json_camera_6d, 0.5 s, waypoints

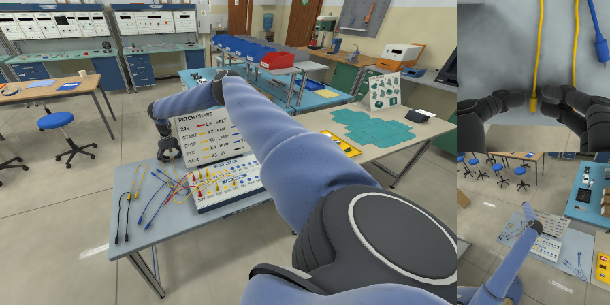R -351 41 1153, -4 71 71, -93 23 -29, 21, tips 0 -23 158, 15 21 160, -15 21 160. Base. Head -44 38. Camera 757, 0 -78 -62
{"arm": {"position": [-0.351, 0.041, 1.153], "rotation": [0.366, 0.669, -0.647, -0.930, 0.231, -0.286], "gripper": 0.021, "thumb": [0.000, -0.023, 0.158], "index": [0.015, 0.021, 0.160], "middle": [-0.015, 0.021, 0.160]}, "base": [0.000, 0.000, 0.000], "head": [-0.776, 0.665]}

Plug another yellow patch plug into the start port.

{"arm": {"position": [-0.351, 0.041, 1.154], "rotation": [0.366, 0.670, -0.646, -0.930, 0.230, -0.288], "gripper": 0.019, "thumb": [0.000, -0.021, 0.158], "index": [0.015, 0.019, 0.160], "middle": [-0.015, 0.019, 0.160]}, "base": [0.000, 0.000, 0.000], "head": [-0.776, 0.665]}
